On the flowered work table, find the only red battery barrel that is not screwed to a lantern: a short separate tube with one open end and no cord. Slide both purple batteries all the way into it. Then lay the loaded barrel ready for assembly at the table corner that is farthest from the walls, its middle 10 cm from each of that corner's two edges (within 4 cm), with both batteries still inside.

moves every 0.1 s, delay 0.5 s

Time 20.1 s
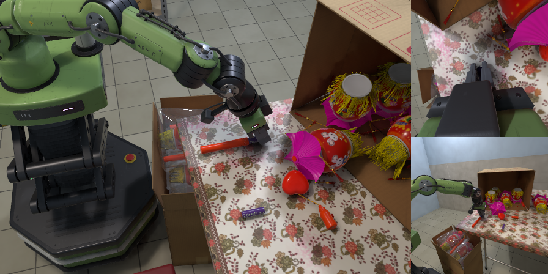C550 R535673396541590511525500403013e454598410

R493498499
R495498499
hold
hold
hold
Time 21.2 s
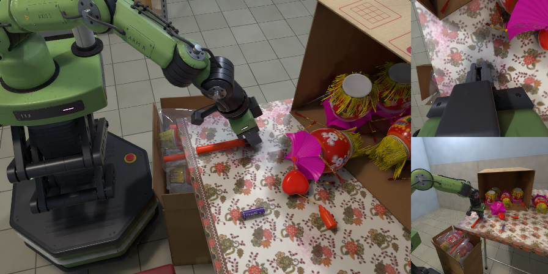C550 R530673395541591511525500403013e452593411

R499495500500502499500
R499489498500504499500
R499484491499506498500
R499483480499509496500
R499486466500512495500
R498490453500514494500
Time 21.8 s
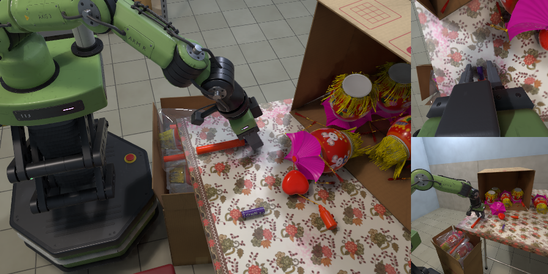C550 R530673395541590511524501403034e452593411

R498494444500515494500
R499495442500515494500
R498495442500515494500
R497495443499515494500
R497496451499513494500
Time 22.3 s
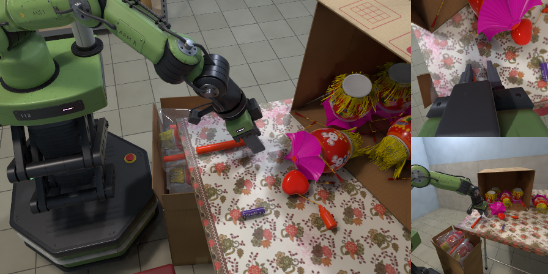C550 R530667381548587502506499400034e449590407

R497497462500511495500
R498498476500507497500
R499498490
hold
hold
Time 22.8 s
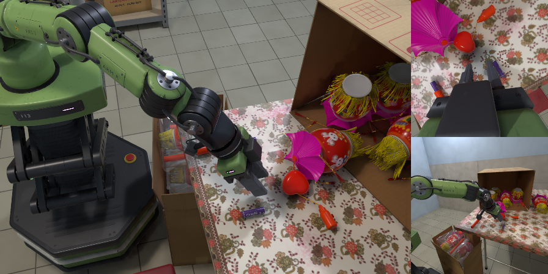C550 R529665352556582488480500402034e445600394

hold
hold
R500504501
R501510502500501500500
R501516502
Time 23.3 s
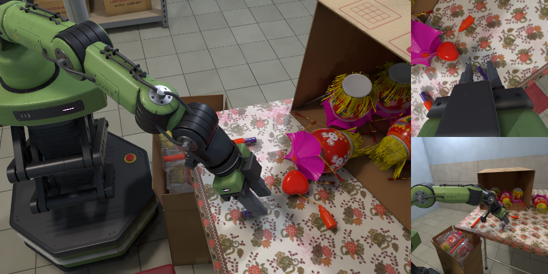C550 R529665345557581485474500403034e444605391

R500517502
R500513501
R500507501
R499503501
hold
hold
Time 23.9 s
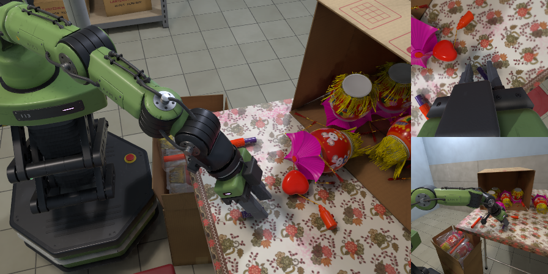C550 R530671346557581485473500404034e445609391

R498498501500501500466
hold
hold
hold
R499498501
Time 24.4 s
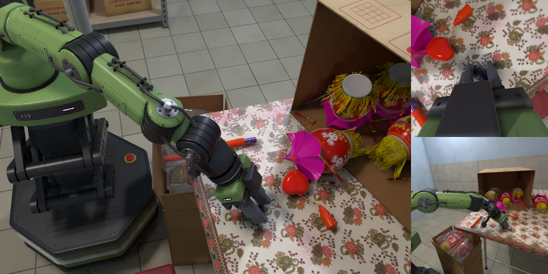C550 R530674346557581485473500404034e445611391

hold
hold
hold
R500493505
R501488510500499499500
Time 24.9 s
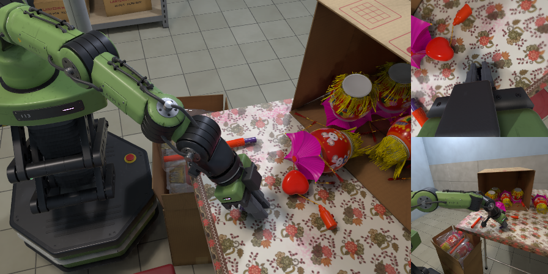C550 R530674346556581484473500404013e445610391

R504485521499496497500
R508486531500493496500
R512488542500489495500
R514492549500486493500
R515494553500485491500
R515495554500485491500
R514495553500485491500
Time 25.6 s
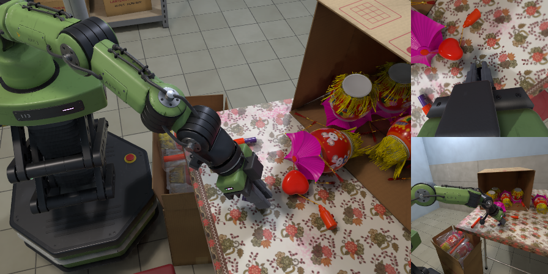C550 R532669353560579487478501403013e446602395

R513495552500484491500
R510496547500485492500
R508499540500487493500
R506500530500490494500
R503501520501493496500
